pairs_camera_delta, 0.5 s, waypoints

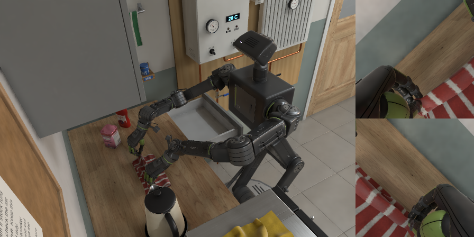R -198 179 1438, 12 77 63, -81 45 -39, 0, tips 15 46 122, 19 58 126, 4 55 124, -13 51 121, -27 53 109. L -115 285 1294, -7 81 58, 96 -11 27, 0, tips 17 -46 121, 23 -59 125, 4 -54 124, -13 -52 122, -28 -54 109. Base. Camera 2002, -9 -78 -62

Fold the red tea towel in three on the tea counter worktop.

R: position x=+22 y=+8 z=+22 rotation rx=-0.6 ry=-3.0 rz=-1.8 thumb thumb_x=+4 thumb_y=+22 thumb_z=-11 index index_x=+0 index_y=-18 index_z=-7 middle middle_x=+1 middle_y=-6 middle_z=-3 ring ring_x=+0 ring_y=+0 ring_z=+0 little little_x=+0 little_y=+0 little_z=+0 | L: position x=+22 y=+8 z=+21 rotation rx=+1.4 ry=+4.9 rz=-0.9 thumb thumb_x=+2 thumb_y=-21 thumb_z=-11 index index_x=-3 index_y=+16 index_z=-7 middle middle_x=+0 middle_y=+4 middle_z=-3 little little_x=+0 little_y=+0 little_z=+0
